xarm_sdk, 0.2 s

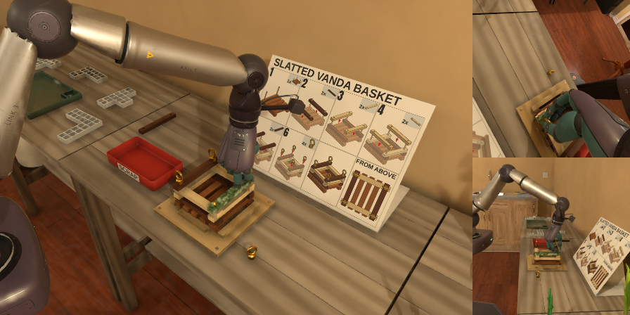R 596 -82 113, 32 32 -89, -71 -54 -45, 5, tips 16 38 124, 24 56 126, 5 59 126, -10 40 60, -21 40 54. Base. Camera 189 -617 672, 46 65 -61, 81 -58 -1
arm.set_servo_cartesian([595.6, -82.1, 112.6, -153.1, 3.1, -50.8])
arm.set_gripper_position(43)
arm.move_thumb(15.9, 37.8, 123.8)
arm.move_index(23.8, 56.0, 125.8)
arm.move_middle(5.4, 59.2, 125.6)
arm.move_ring(-9.6, 40.3, 59.6)
arm.move_little(-21.2, 39.8, 54.1)
base.move(0.0, 0.0, 0.0)

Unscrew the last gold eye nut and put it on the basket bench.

arm.set_servo_cartesian([598.4, -82.5, 112.0, -152.9, 2.7, -14.6])
arm.set_gripper_position(0)
arm.move_thumb(16.5, 53.6, 117.8)
arm.move_index(22.0, 47.5, 122.6)
arm.move_middle(5.4, 50.8, 121.6)
arm.move_ring(-9.7, 40.8, 57.9)
arm.move_little(-21.0, 40.3, 52.9)
